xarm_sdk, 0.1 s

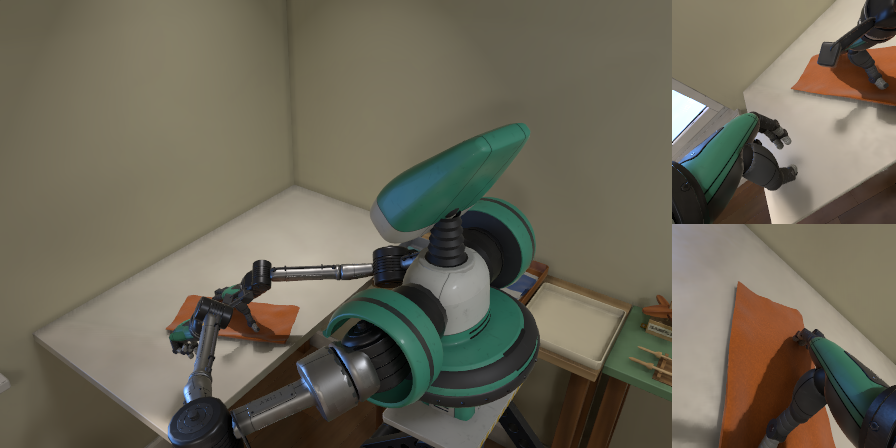R 649 -14 -4, 1 0 -100, 100 -4 1, 96, tips 14 -36 106, 21 130 107, 4 130 108, -13 131 104, -31 125 83. L 523 211 104, 0 0 -100, -100 8 0, 31, tips 15 -24 124, 24 -69 125, 6 -70 125, -10 -40 66, -21 -39 59. Base. Camera -347 830 1072, 52 -68 -51, -80 -60 0
right.set_servo_cartesian([648.7, -14.1, -3.6, 179.3, 0.0, 88.0])
right.set_gripper_position(850)
right.move_thumb(14.4, -36.2, 106.1)
right.move_index(21.0, 129.7, 106.9)
right.move_middle(3.9, 130.4, 108.2)
right.move_ring(-12.7, 130.8, 104.4)
right.move_little(-30.7, 125.1, 83.3)
left.set_servo_cartesian([523.4, 211.2, 104.0, 179.8, 0.0, -94.5])
left.set_gripper_position(278)
left.move_thumb(15.0, -23.5, 124.2)
left.move_index(24.0, -69.4, 125.3)
left.move_middle(6.5, -70.4, 125.1)
left.move_ring(-9.9, -40.1, 66.2)
left.move_little(-21.2, -39.2, 59.5)
base.move(0.0, 0.0, 0.0)

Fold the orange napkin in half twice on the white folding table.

right.set_servo_cartesian([648.4, -15.8, -7.0, 178.8, 0.1, 80.0])
right.move_thumb(17.4, -33.2, 108.1)
right.move_index(20.9, 129.8, 106.8)
right.move_middle(3.4, 129.6, 108.7)
right.move_ring(-12.7, 131.0, 104.3)
right.move_little(-30.4, 125.2, 83.8)
left.set_servo_cartesian([523.9, 211.3, 103.6, 179.8, 0.0, -94.5])
left.move_thumb(15.0, -23.6, 124.2)
left.move_middle(6.2, -70.6, 124.8)
left.move_ring(-10.0, -40.8, 65.8)
left.move_little(-21.1, -39.3, 59.5)
base.move(-0.1, 0.0, 0.0)
